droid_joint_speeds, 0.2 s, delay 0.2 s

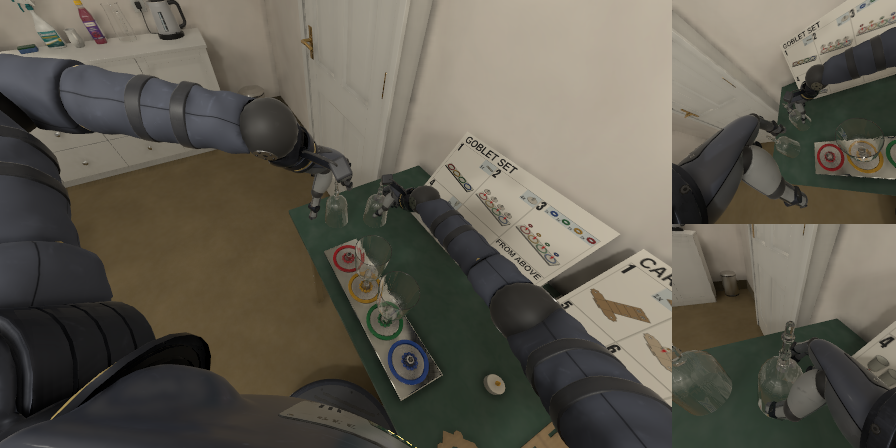R joints 55 -1 -59 43 46 -36 42, 693 87 67, -4 50 -87, 100 8 0, 62, tips 16 8 125, 24 85 126, 6 85 125, -10 40 64, -21 39 58. L joints 117 56 -113 132 67 -62 66, 460 160 303, 0 0 -100, -96 30 0, 96, tips 15 10 123, 24 -100 126, 6 -105 125, -10 -40 66, -21 -39 60. Torso joints 745. Base. Head 20 51. Camera 121 26 670, 59 21 -78, 34 -94 0

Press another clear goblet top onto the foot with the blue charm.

[-0.10, 0.26, 0.15, 0.49, 0.12, -0.09, 0.08, 0.52, 0.000, 0.007, -0.005, 0.000, -0.009, -0.003, 0.002, -0.010, -0.003, 0.000, -0.001, -0.007, -0.003, 0.000, -0.006, 0.00, -0.01, 0.00, 0.00, 0.00, -0.01, 0.01, 0.00, 0.000, 0.000, 0.000, 0.000, 0.000, 0.000, 0.000, 0.000, 0.000, 0.000, 0.000, 0.000, 0.000, 0.000, 0.000, 0.000, 0.000, 0.000, 0.00, 0.00, 0.00]
